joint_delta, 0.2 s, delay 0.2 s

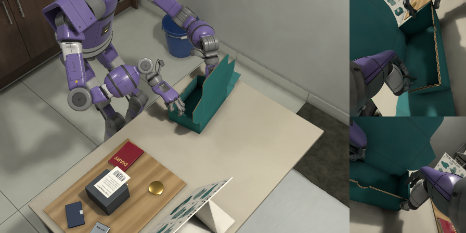R joints 63 38 -58 122 4 -88 70, 509 -115 876, 23 -2 -97, 96 -13 23, 56, tips 15 12 124, 26 83 125, 6 83 125, -10 41 64. L joints 62 25 -36 92 43 -71 -22, 568 96 833, 12 14 -98, -59 80 4, 0, tips 13 -34 108, 20 -47 106, 7 -46 61, -10 -44 55. Torso joints 425. Base. Camera 1220 -1008 2246, -39 49 -78, 80 60 -3

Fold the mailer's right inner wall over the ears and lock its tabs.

R490498496480494514504505t500497500i498502500m501502500r500500500 L496499502488505506498500t507479487i502510493m500501501r500501501 B500500500
